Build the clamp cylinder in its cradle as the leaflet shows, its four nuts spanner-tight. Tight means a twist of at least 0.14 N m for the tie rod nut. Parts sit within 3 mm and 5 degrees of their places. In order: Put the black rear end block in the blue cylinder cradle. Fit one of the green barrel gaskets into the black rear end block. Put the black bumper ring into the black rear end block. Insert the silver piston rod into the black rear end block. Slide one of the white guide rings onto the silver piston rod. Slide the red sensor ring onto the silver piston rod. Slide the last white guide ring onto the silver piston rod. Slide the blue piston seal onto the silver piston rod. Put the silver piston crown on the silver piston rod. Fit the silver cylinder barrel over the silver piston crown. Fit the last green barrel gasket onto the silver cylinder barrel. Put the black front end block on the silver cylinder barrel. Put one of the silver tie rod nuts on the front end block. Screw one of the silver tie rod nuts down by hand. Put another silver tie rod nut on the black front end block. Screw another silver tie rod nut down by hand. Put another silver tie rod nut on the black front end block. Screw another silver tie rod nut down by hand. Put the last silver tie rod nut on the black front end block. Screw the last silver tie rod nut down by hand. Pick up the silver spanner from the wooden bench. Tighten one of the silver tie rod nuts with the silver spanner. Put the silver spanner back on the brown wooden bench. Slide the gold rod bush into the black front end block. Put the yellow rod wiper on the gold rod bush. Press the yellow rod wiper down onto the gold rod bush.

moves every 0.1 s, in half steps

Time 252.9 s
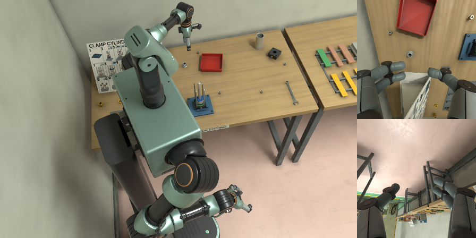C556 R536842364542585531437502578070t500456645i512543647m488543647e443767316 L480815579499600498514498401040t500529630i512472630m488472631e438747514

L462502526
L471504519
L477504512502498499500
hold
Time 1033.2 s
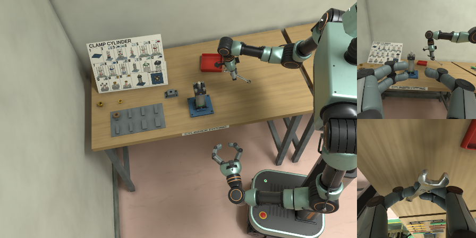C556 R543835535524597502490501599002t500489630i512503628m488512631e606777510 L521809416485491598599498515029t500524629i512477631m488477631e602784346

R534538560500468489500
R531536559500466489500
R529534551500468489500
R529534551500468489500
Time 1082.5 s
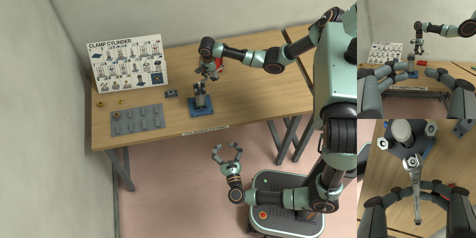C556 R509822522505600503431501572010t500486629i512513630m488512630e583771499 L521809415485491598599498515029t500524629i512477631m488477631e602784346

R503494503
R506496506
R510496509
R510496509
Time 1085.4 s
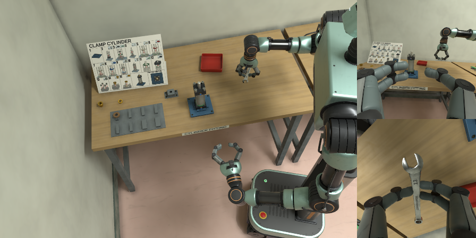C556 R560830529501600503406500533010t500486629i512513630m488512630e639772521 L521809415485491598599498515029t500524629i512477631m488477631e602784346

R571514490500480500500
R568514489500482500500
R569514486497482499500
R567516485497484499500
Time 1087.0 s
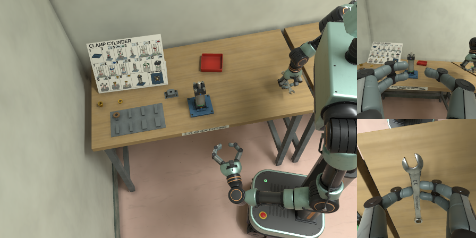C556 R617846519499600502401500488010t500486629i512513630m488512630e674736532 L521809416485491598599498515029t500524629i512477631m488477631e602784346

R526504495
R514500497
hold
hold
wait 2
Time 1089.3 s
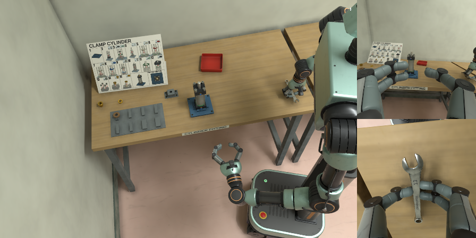C556 R624861515500600504401500484010t500486629i512513630m488512630e682750511 L521809415485491598599498515029t500524629i512477631m488477631e602784346

R500516500
R500510500
hold
R500500500
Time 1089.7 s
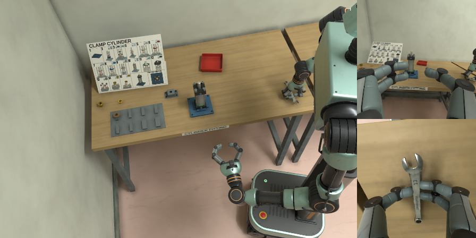C556 R624864516500600505401500484010t500486629i512513630m488512630e681752509 L521809415485491598599498515029t500524629i512477631m488477631e602784346

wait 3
R499500498
R499502498
R501502497
hold
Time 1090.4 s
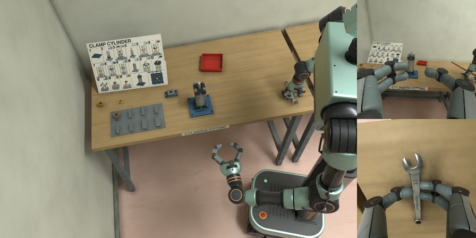C556 R624865515500600505401500484010t500486629i512513630m488512630e681753509 L521809415485491598599498515029t500524629i512477631m488477631e602784346

R504502499
hold
R502502499
R500502500
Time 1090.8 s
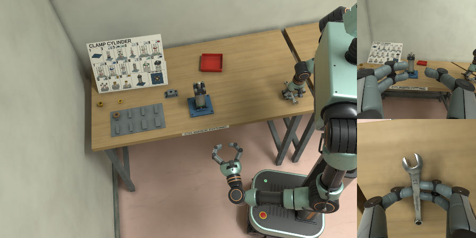C556 R624865515500600505401500484010t500486629i512513630m488512630e681753508 L521809415485491598599498515029t500524629i512477631m488477631e602784346

R500504500
R502498499i500496499m500495498
hold
hold
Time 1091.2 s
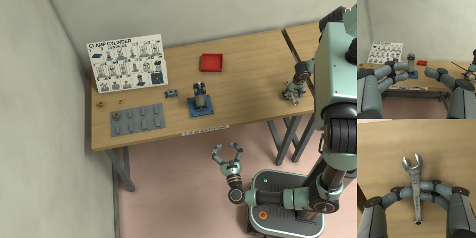C556 R624865515500600505401500484010t500486629i512513630m488512630e681753508 L521809415485491598599498515029t500524629i512477631m488477631e602784346

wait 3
Rt500503498i500498499m500498499
Rt500499500i500499500m500499500
Rt500498500i500502500m500501500
Rt500497500i500503500m500503500
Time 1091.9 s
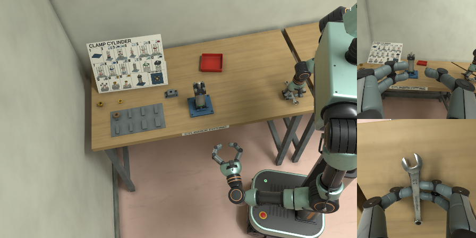C556 R624865515500600505401500484012t500484629i512513630m488513630e681753508 L521809415485491598599498515029t500524629i512477631m488477631e602784346

Rt500497500i500505500m500505500
Rt500497500
Ri500504501
Ri500504501
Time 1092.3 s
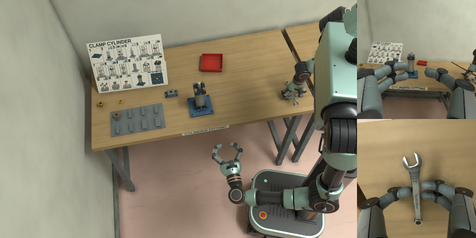C556 R624865515500600505401500484020t500480629i512517630m488517631e681753508 L521809415485491598599498515029t500524629i512477631m488477631e602784346

hold
hold
Rt500494500i500509500m500507500
Ri500510500
Ri500510500
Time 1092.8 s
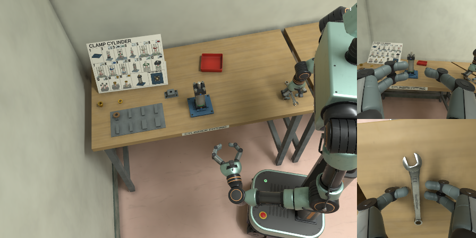C556 R624865515500600504401500484029t500476629i512524630m488522631e681753508 L521809415485491598599498515029t500524629i512477631m488477631e602784346

Ri500507501m500503500
hold
Rm500501500
Ri500502501
Ri500501502
R500494500i500500502
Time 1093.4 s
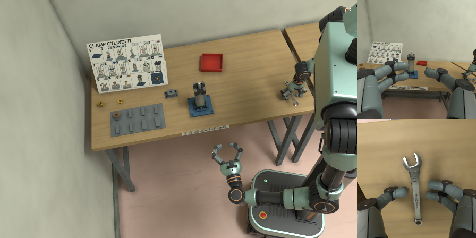C556 R624865515499600504401500484036t500474629i512528630m488525631e681753508 L521809415485491598599498515029t500524629i512477631m488477631e602784346

R500482500i500499502
R496472495497500499500i500498500
R490468484492502501500i500497499
R481476469484506503500i500497499
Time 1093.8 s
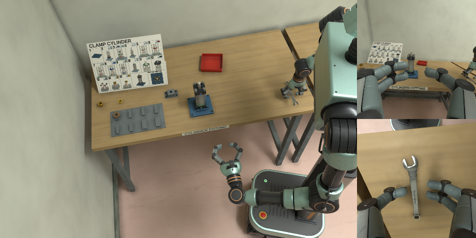C556 R623860513499600501401499485035t500474629i512527631m488525631e682749512 L521809415485491598599498515029t500524629i512477631m488477631e602784346

R467494454475508507500
R457502445470510506500
R453500444468510507500
R450494443467512507500
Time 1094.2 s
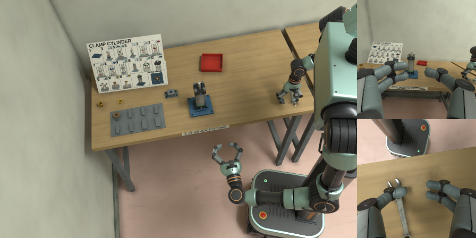C556 R614859502493598480401492493034t500474629i512525631m488525631e679753511 L521809415485491598599498515029t500524629i512477631m488477631e602784346

R452490447467512507500
R451486449467510507500
R446484449467510507500
R444480448467510507500
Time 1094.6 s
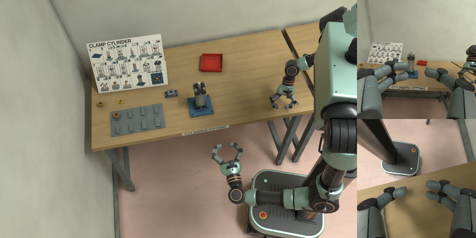C556 R602856491486590458401486504034t500474629i512525631m488525631e675758510 L521809416485491598599498515029t500524629i512477631m488477631e602784346

R444476450467512507500
R444472454467512507500
R442470455467510507500
R438466456467510507500
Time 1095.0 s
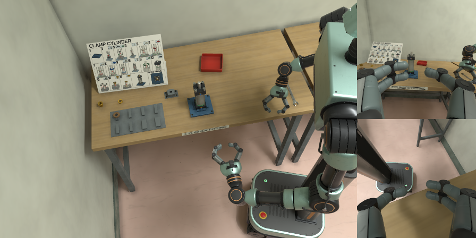C556 R590850481477576439403483515034t500474629i512525631m488525631e670764508 L521809415485491598599498515029t500524629i512477631m488477631e602784346

R438462456467512507500
R440458462468512507500
R436452463468510507500
R436450467468510507500
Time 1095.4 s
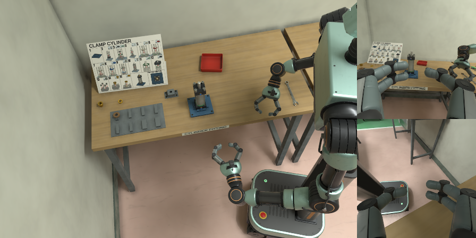C556 R576840473468559426405483527034t500474629i512525631m488525631e664769505 L521809415485491598599498515029t500524629i512477631m488477631e602784346

R434448470467512507500
R435446472467512507500
R438442475467510507500
R442440480467510507500
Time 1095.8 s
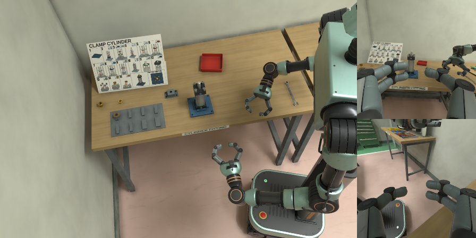C556 R562828467459538417409487538034t500474629i512525631m488525631e657774502 L521809415485491598599498515029t500524629i512477631m488477631e602784346

R442436486467512507500
R442436491468512507500
R442438491468510507500
R444442492470510506500
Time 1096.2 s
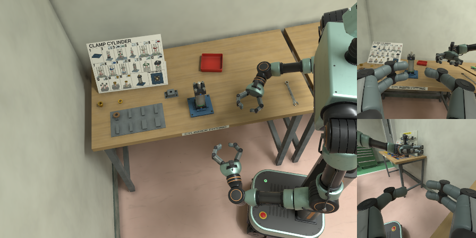C556 R549815466452516414413492548034t500474629i512525631m488525631e650778500 L521809415485491598599498515029t500524629i512477631m488477631e602784346

R452450496475508507500
R461458499480508505500
R475468500486506503500
R487480500491504503500
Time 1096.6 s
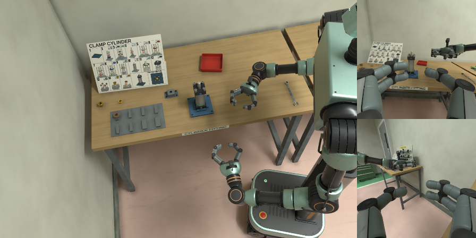C556 R542807466447504415415496553034t500474629i512525631m488525631e645780499 L521809415485491598599498515029t500524629i512477631m488477631e602784346

hold
R500498500
hold
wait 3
R504498499
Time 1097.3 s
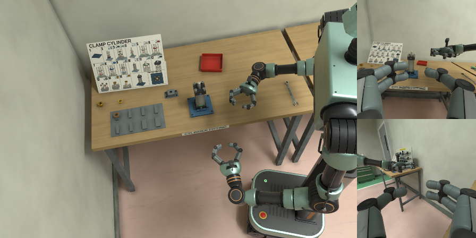C556 R541807466447502415415496553034t500474629i512525631m488525631e645780498 L521809415485491598599498515029t500524629i512477631m488477631e602784346

R506498498
hold
hold
hold
B501501499
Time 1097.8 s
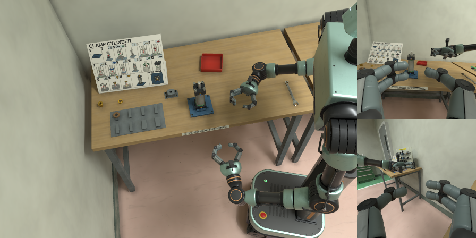C556 R541807466447502415415496553034t500474629i512525631m488525631e645780498 L521809415485491598599498515029t500524629i512477631m488477631e602784346

B502505494
B505512488
B508519480
B511525474
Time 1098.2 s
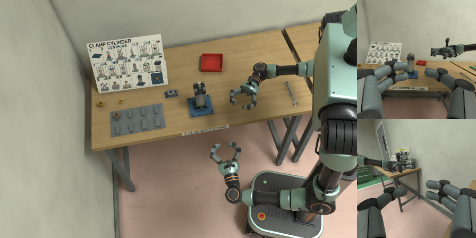C556 R541806466444502417417496556034t500474629i512525631m488525631e645780494 L519809416488491599599499511029t500524629i512477631m488477631e597784343

B514530468
B517535462
B520541456
B522546451
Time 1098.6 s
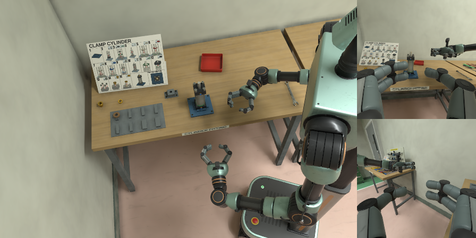C556 R536806462435502424424496565034t500474629i512525631m488525631e643780479 L509809415499491600600498501029t500524629i512477631m488477631e579784334

B524549447
B526553442
B528558437
B531561433
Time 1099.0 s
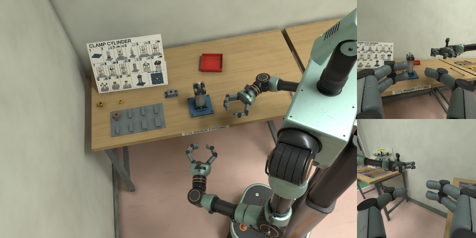C556 R530806457423502436436496577034t500474629i512525631m488525631e638780457 L495809416516491598599499484029t500524629i512477631m488477631e550784324

B532562432
R498500501 B534565428
B533565429
B533566428
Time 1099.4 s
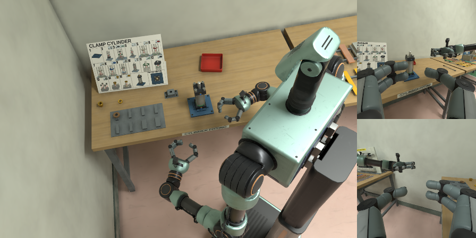C556 R519806454412502453453496588034t500474629i512525631m488525631e626780431 L477809420536490593593498464029t500524629i512477631m488477631e513784320

B534567427
B534567426
B534567427
B533566428
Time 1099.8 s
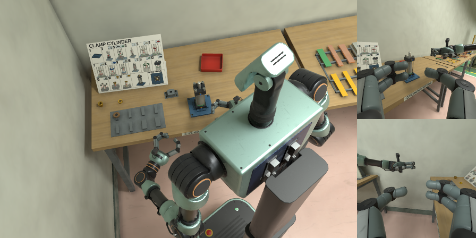C556 R511806453405502470470496595034t500474629i512525631m488525631e608780408 L463809427552491585585498447029t500524629i512477631m488477631e474784323

B532563431
B530559435
B528556438
B526553442
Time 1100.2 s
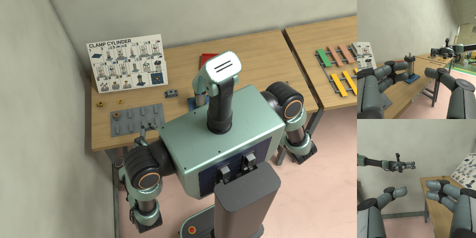C556 R499807453400503492492496600034t500474629i512525631m488525631e588780390 L446809440570490571571498430029t500524629i512477631m488477631e440784333

B524549447
B522545452
B519540456
B516535462
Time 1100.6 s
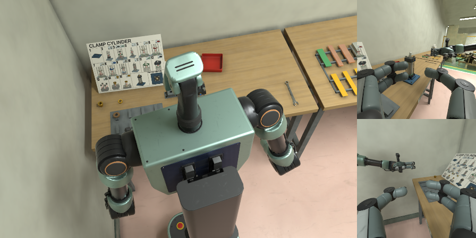C556 R492807455400503507507496600034t500474629i512525631m488525631e571780380 L438809449579490560560498420029t500524629i512477631m488477631e416784345

B514530467
B511524475
B508518481
B505511488
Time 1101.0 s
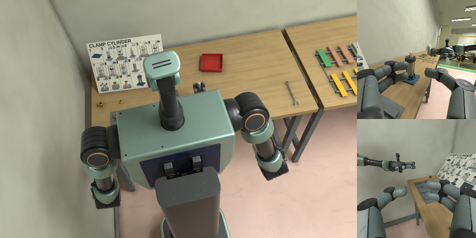C556 R489807457401503514514496599034t500474629i512525631m488525631e561780375 L434809455584490554554498416029t500524629i512477631m488477631e404784353

B502505494
B500502496
B499502491
B498503483
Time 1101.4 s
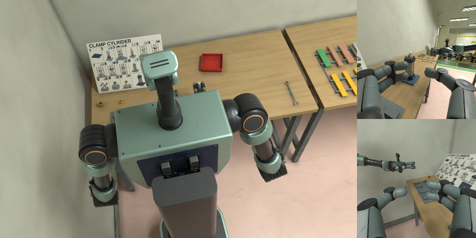C556 R490807457401502517517496599034t500474629i512525631m488525631e560780373 L435809456585491551552498414029t500524629i512477631m488477631e402784354

B497505475
B496508467
B495509461
B495511453
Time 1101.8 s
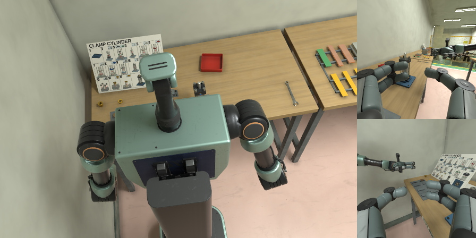C556 R496807453403502525525496597034t500474629i512525631m488525631e558780364 L442809458589491544544498410029t500524629i512477631m488477631e399784359

B494512446
B493513439
B493514435
B493516431
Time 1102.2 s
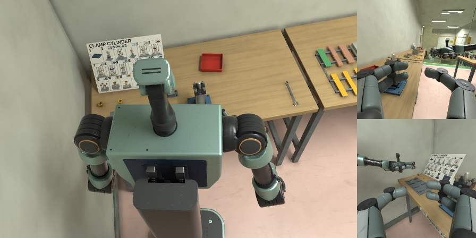C556 R507807445409502542542496591034t500474629i512525631m488525631e553780347 L454809459596491528528498404029t500524629i512477631m488477631e396784369

B492517425
B491517421
B491518418
B491519417
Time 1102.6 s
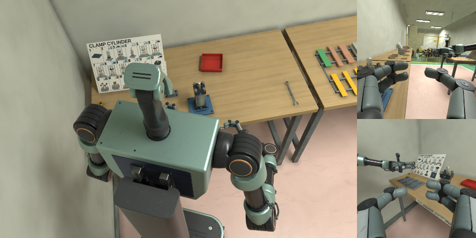C556 R519807431421502561561496579034t500474629i512525631m488525631e542780325 L471809457599491505505498400029t500524629i512477631m488477631e394784383

B491519416
B491519414
B492519414
B492519414
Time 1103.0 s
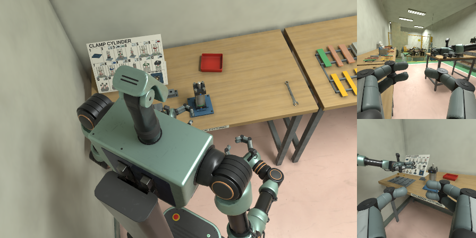C556 R529807414439502579579496561034t500474629i512525631m488525631e524780305 L489809450598491480480498402029t500524629i512477631m488477631e395784398

B491519416
B491518418
B492517423
B492517424
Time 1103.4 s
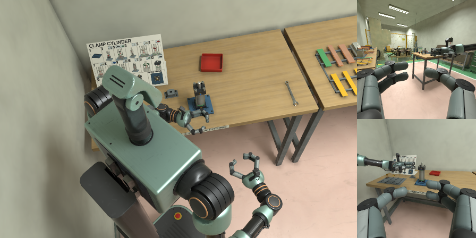C556 R534807395460502591591496540034t500474629i512525631m488525631e503780291 L503809440590491457457498410029t500524629i512477631m488477631e400784412

B492516430
B493515433
B493513439
B494512445
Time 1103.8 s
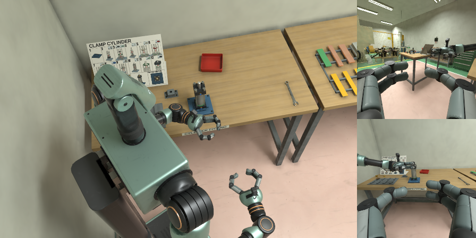C556 R534807381476502597597496524034t500474629i512525631m488525631e484780283 L512809431581491442442498419029t500524629i512477631m488477631e407784422

B494510451
B495509458
B496507467
B497506473
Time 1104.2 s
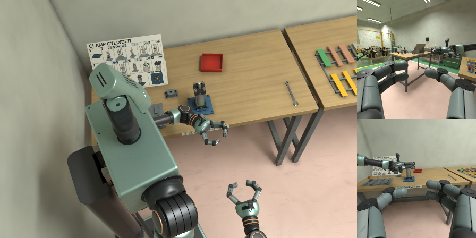C556 R533807370490502599599496510034t500474629i512525631m488525631e471780280 L518809422572491432431498427029t500524629i512477631m488477631e412784428

B498504481
B499503489
hold
hold
